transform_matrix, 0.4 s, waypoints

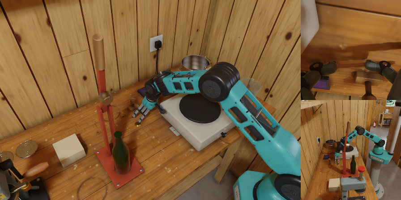R 557 -366 24, 18 -24 -95, 56 82 -10, 36, tips 0 -26 108, 19 85 110, 0 25 109, -19 86 108. Camera 436 374 818, 11 -71 -69, -99 -16 2
matrix: -0.807 0.563 0.180 0.557 0.519 0.821 -0.239 -0.366 -0.282 -0.100 -0.954 0.024; gripper: 0.036; thumb: 0.000 -0.026 0.108; index: 0.019 0.085 0.110; middle: 0.000 0.025 0.109; ring: -0.019 0.086 0.108

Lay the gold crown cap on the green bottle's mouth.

matrix: -0.956 0.270 0.117 0.597 0.270 0.963 -0.019 -0.283 -0.118 0.014 -0.993 0.021; gripper: 0.037; thumb: 0.000 -0.027 0.108; index: 0.019 0.088 0.107; middle: 0.000 0.025 0.110
